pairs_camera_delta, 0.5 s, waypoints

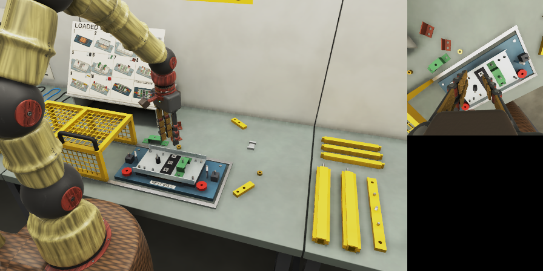R -113 3 1107, 3 80 59, 68 42 -60, 40. Camera 1603, -2 -80 -60

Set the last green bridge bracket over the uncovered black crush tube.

position x=-56 y=-32 z=+90 rotation rx=+1.6 ry=+32.0 rz=+24.2
